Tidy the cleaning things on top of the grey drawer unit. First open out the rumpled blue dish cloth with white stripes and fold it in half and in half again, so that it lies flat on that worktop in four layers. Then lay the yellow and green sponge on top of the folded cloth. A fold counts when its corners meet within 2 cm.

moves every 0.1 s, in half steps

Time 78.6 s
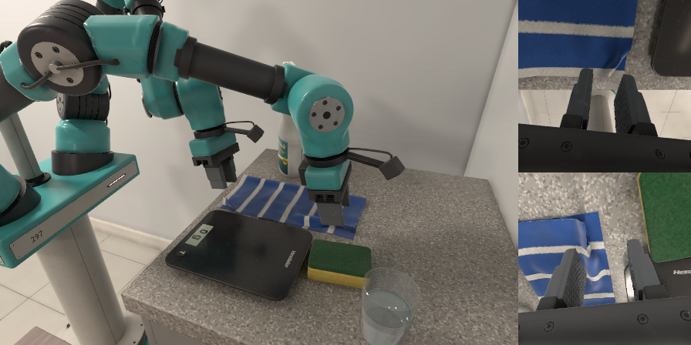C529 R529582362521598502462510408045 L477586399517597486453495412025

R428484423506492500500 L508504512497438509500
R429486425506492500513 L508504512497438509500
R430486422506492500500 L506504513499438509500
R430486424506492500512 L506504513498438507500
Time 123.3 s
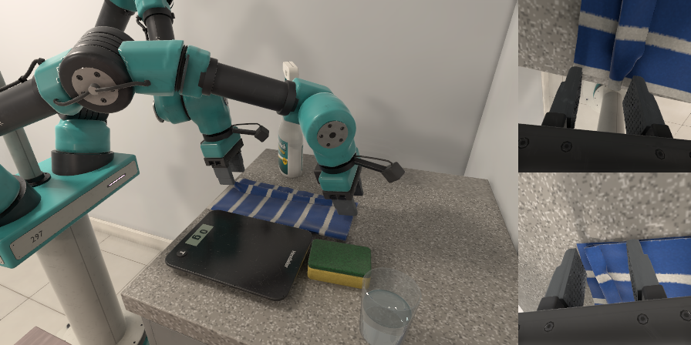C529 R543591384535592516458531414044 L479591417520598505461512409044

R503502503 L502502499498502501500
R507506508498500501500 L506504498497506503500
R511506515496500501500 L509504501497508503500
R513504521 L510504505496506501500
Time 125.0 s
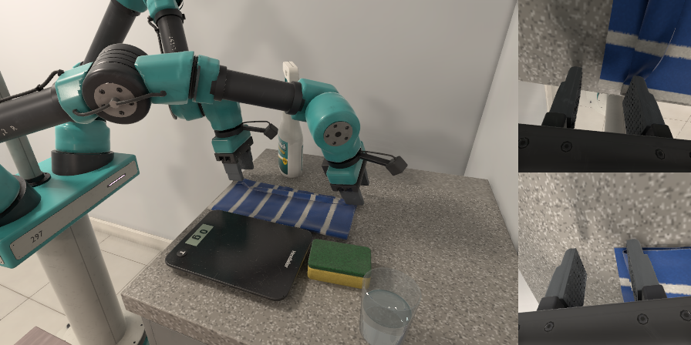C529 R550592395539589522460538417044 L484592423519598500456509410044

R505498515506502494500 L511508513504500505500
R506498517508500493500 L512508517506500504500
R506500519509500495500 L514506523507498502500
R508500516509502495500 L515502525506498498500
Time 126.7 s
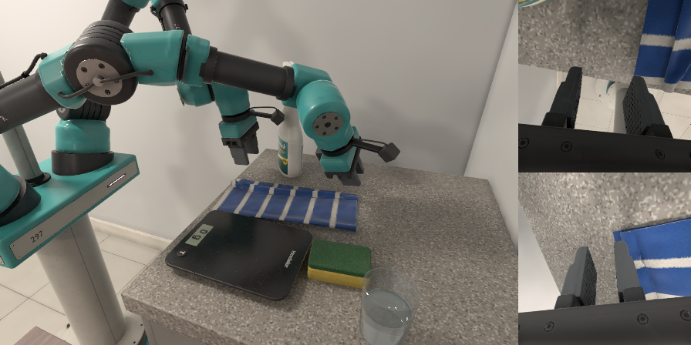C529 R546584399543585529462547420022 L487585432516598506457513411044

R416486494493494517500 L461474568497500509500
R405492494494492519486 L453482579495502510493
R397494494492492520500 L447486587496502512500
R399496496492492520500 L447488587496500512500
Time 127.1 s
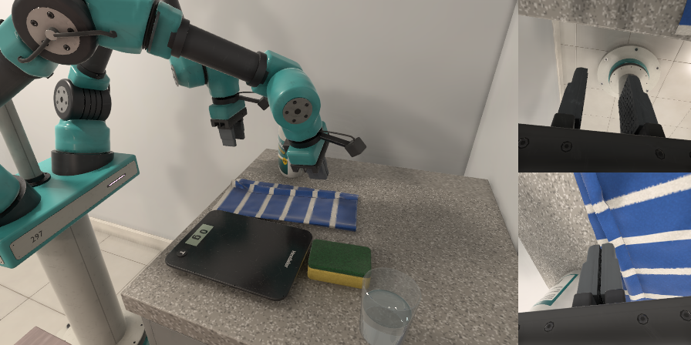C529 R529582398533591527461539417001 L479580446510599503455508411035

R399500502490492520500 L448488585496500512500
R401504506487494519500 L454488577497500511495
R401508514485494520500 L465490558499500509500
R403512520484496520500 L477494537497500505500
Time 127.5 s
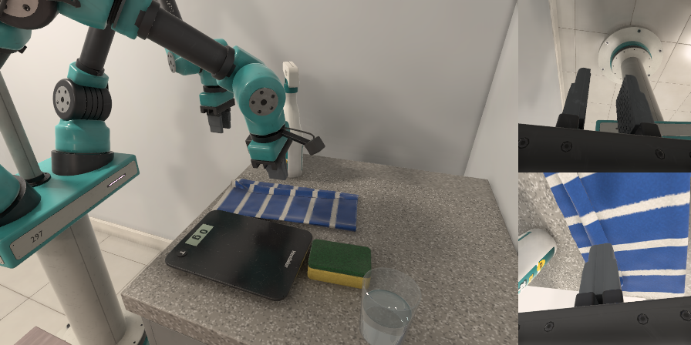C529 R504582399517597519461524411000 L468577465502600500455501411030

R404514521483496518500 L489498518
R406514523485496518500 L497498505501500502500
R418516521488498515500 L500500500
R432520518491498511500
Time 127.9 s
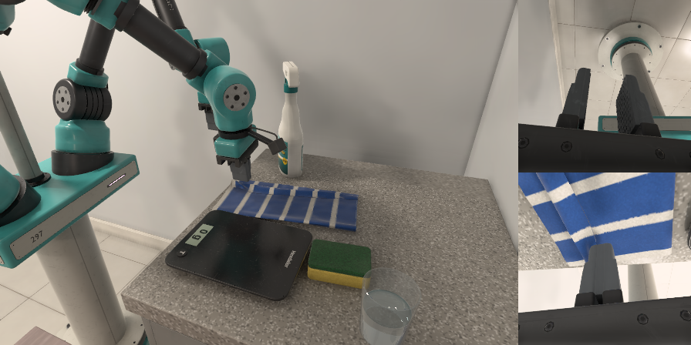C529 R487585403506599510460511409000 L466577467500600500455500411030

R454518513
R475512506
R489506504
R496502501
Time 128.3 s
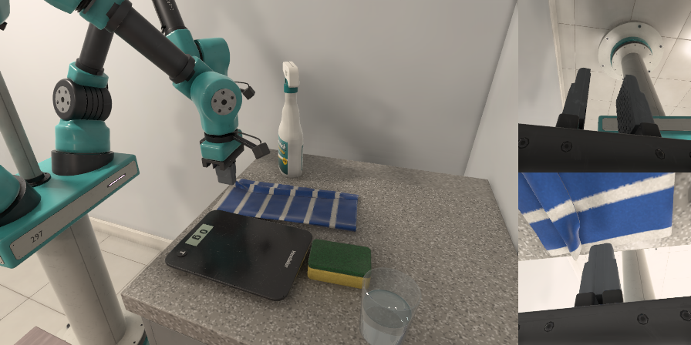C529 R478588405502600507461507408000 L466577467500600500455500411030

hold
hold
R497508503
R494518508
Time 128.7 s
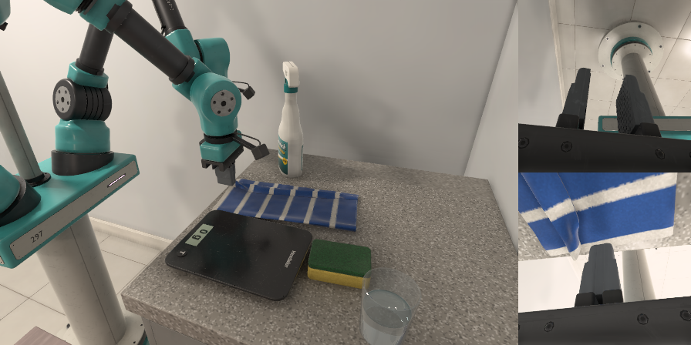C529 R477590406502600507461507408000 L466577467500600500455500411030

R494526513
R495528516
R498524520
R503514522502500499500
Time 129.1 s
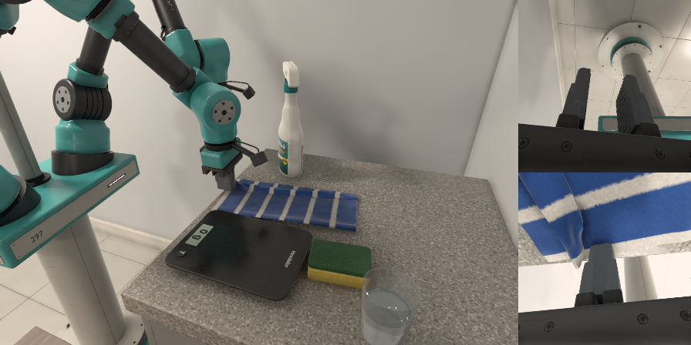C529 R476594409502600507461507408000 L466577467500600500455500411030

R508506525504500499500
R508502525506500498500
R509500527506500498500
R509500527506500498500
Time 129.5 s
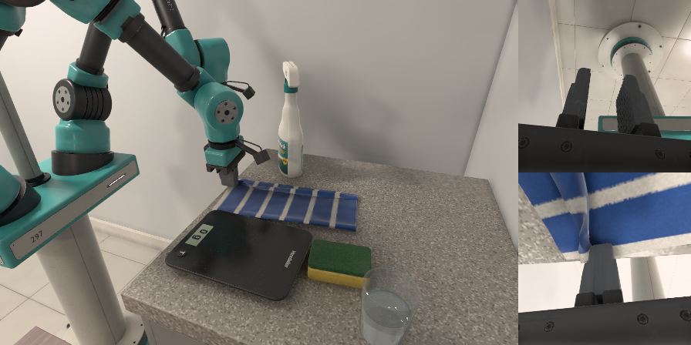C529 R478595415503599511461511409000 L466577467500600500455500411030

R509500522506500498500
R507500515
R503500508502500499500
hold
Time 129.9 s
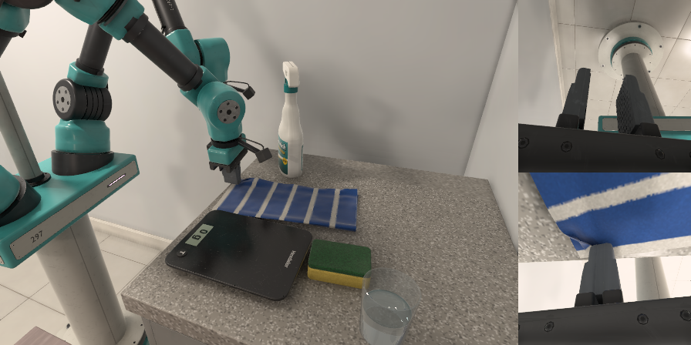C529 R479595418504599513461513409000 L466577467500600500455500411030

hold
hold
hold
hold
hold
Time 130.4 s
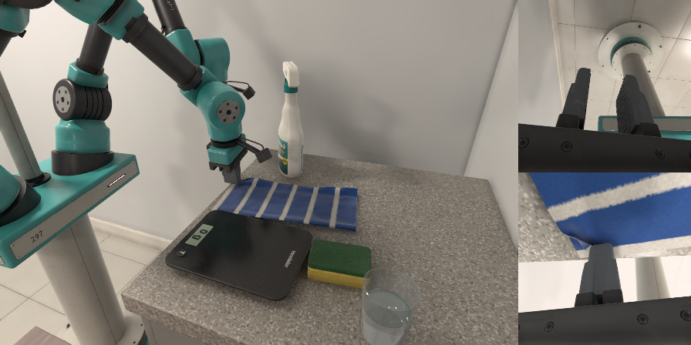C529 R479595418504599513461514409000 L466577467500600500455500411030

R505496496
R513492494
R525490492501498497500
R535492491500498494500
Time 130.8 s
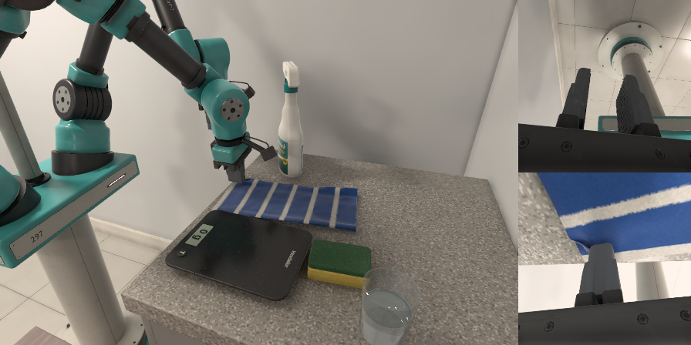C529 R483594417505599514462515409000 L466577467500600500455500411030

R544496492499498492500
R546500493501498491500
R542502492502498493500
R530502494500498494500
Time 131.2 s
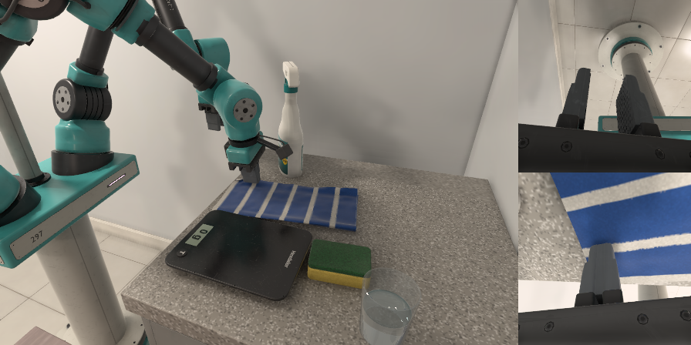C529 R492593415510598514464517408000 L466577467500600500455500411030

R514502497
hold
hold
R495502497
R490506495
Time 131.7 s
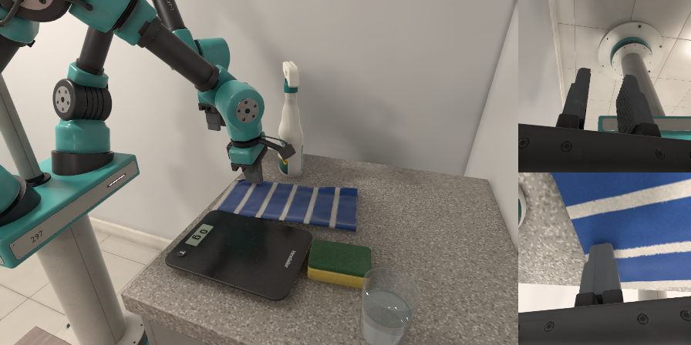C529 R493594415512598514465517408000 L466577467500600500455500411030

R482508496500494500500
R475506500499488503500
R473502507499482503500
R473500515499480503500
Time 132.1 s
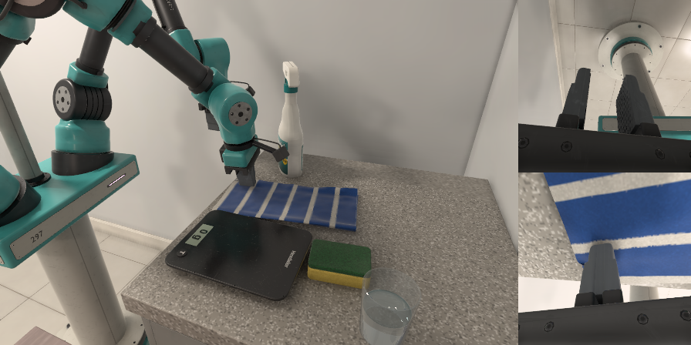C529 R488595415510599514472516405000 L466577467500600500455500411030

R475498521499486503500
R480496523496492501500
R485500524493492504500
R489506525492490507500
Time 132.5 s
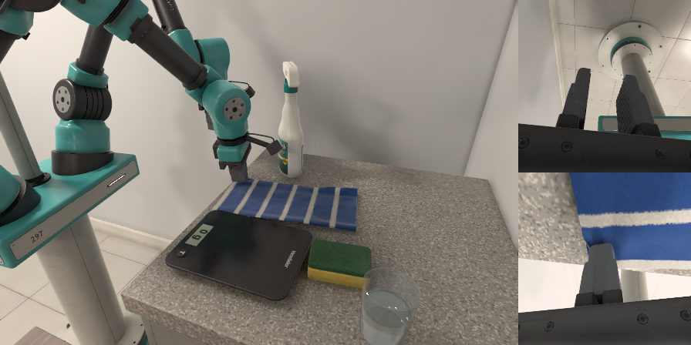C529 R484595420506599512480513403000 L466577467500600500455500411030

R495506523494492506500
R496504520495494504500
R498500513
R500492506
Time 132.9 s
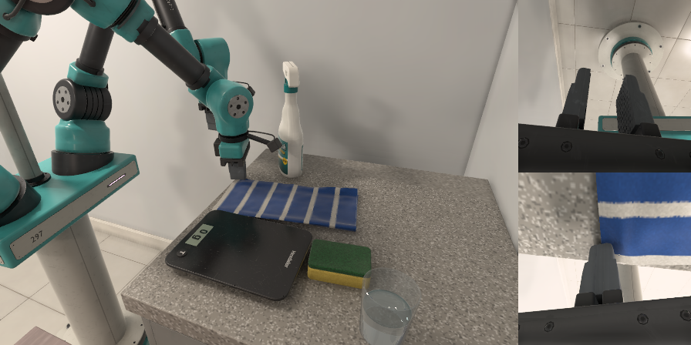C529 R483596424503600508484509402000 L466577467500600500455500411030

R501476502
R501462502
R501460502
R501470504
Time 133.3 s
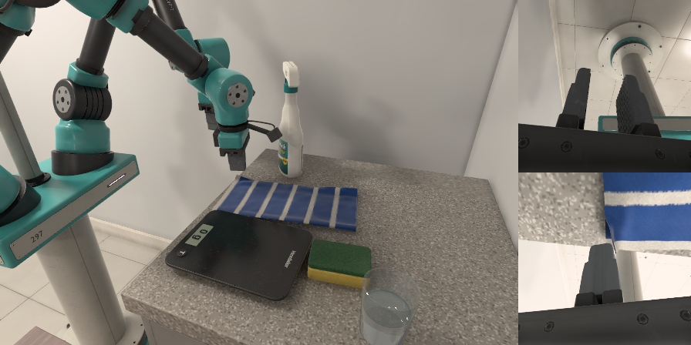C529 R483589424503600508484509402000 L466577467500600500455500411030

R501486502
R500496500
hold
hold
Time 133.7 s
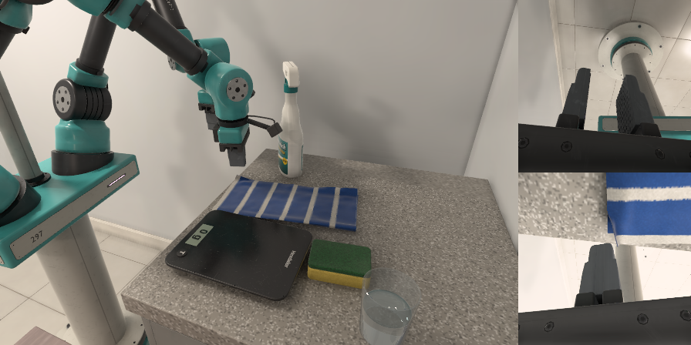C529 R483587424503600508484509402000 L466577467500600500455500411030

R502502487498492501500
R502506474494484502500
R503514465494478502500
R503522463494476502500
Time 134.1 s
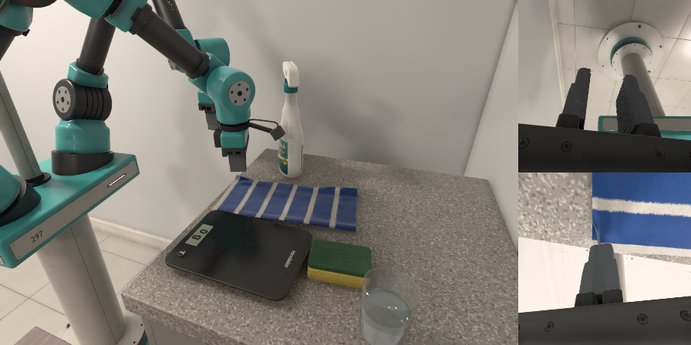C529 R483589419501600505497505400000 L466577467500600500455500411030

R503532472494484502500
R503534489
R500526506498496501500
R499514517496496499500
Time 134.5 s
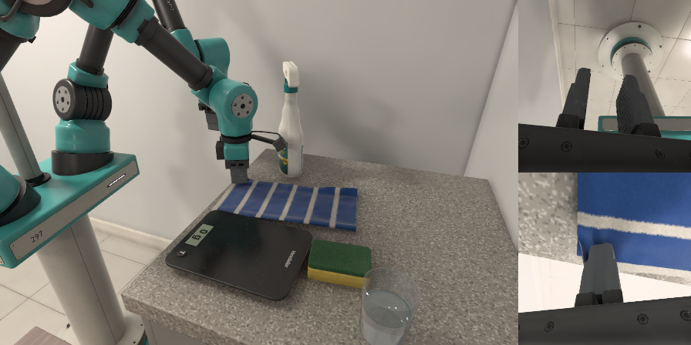C529 R484595417500600503502503400000 L466577467500600500455500411030

R499510522496496499500
R498508520496496499500
R500506513
R501506504
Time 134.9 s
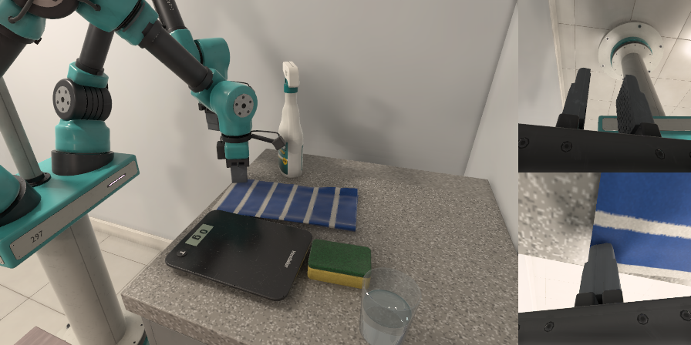C529 R484597421500600500505500400000 L466577467500600500455500411030

hold
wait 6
R501496497
R502488493
R504478486
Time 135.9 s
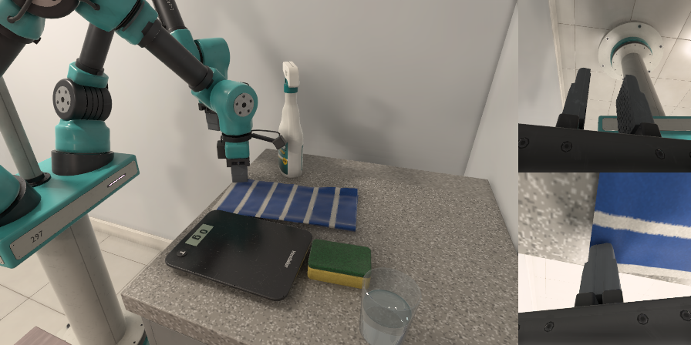C529 R484595420500600500505500400000 L466577467500600500455500411030

R504472482502502499500
R504470473503504501500
R506472466504504501500
R505476471504504501500
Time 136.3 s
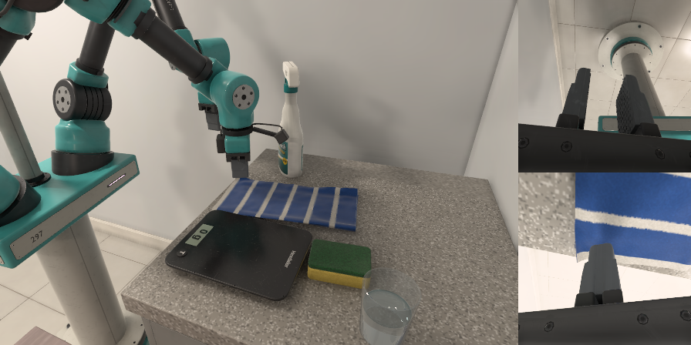C529 R485590415500600501503501400000 L466577467500600500455500411030

R504482480
R503492489
R501498496502500499500
hold
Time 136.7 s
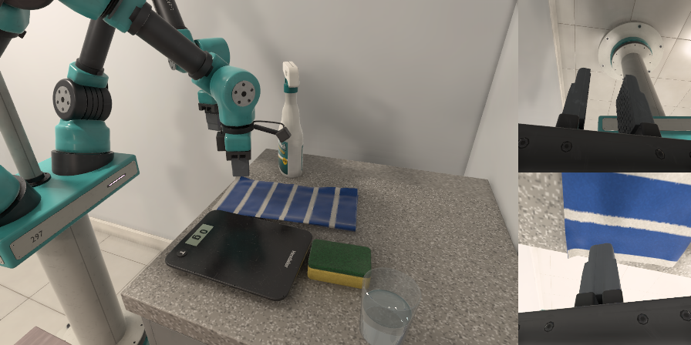C529 R485587412500600503502503400000 L466577467500600500455500411030

hold
R498500501498494501500
R497500499498486501500
R494502496499474498500
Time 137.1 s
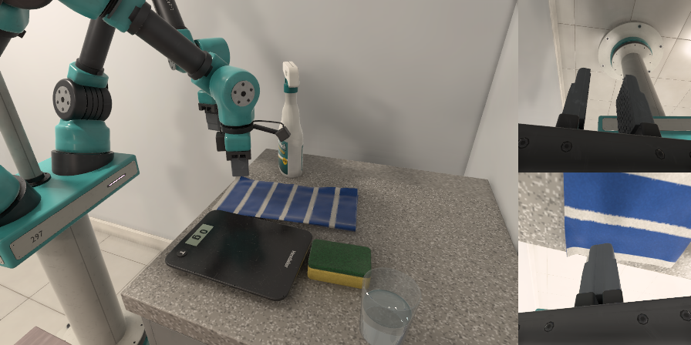C529 R485587412500600503505503400000 L466577467500600500455500411030

R492504494499466498500
R492504494497460499500
R494504494497456499516
R491504492497456499500
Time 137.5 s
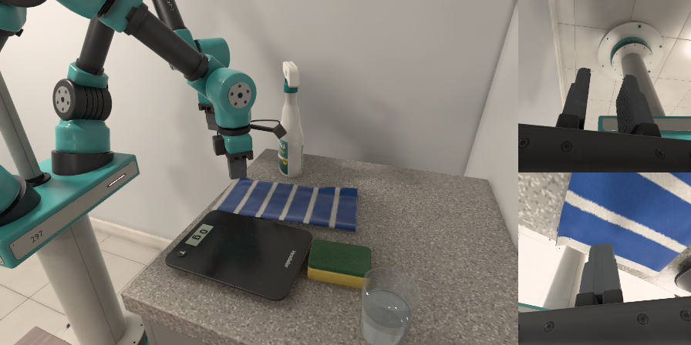C529 R483588410500600502535501406001 L466577467500600500455500411030

R491506492497456497519
R492504494497456497500
R492504494497456499506
R492504494497458499500
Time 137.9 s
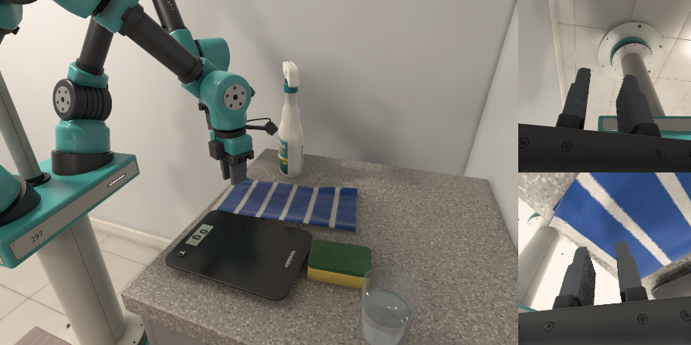C529 R482589409502600500561499421024 L466577467500600500455500411030

R492506494497458499505
R492504494497456499500
R494504494497456499504
R492504494497458499500
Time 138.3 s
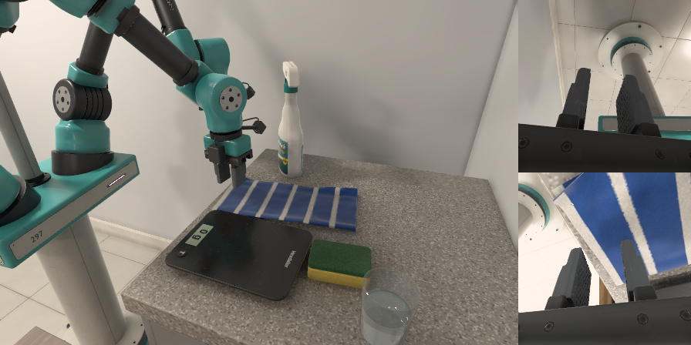C529 R480590407503600498586496448034 L466577467500600500455500411030

R492504494499462498500
R494502496499472498500
R497502497499482498500
R497502499500490500500
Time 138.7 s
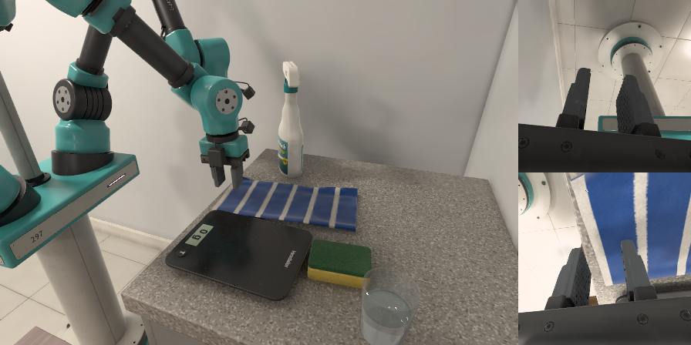C529 R479590407505600498594495467034 L466577467500600500455500411030

hold
hold
hold
R502508499500500500503
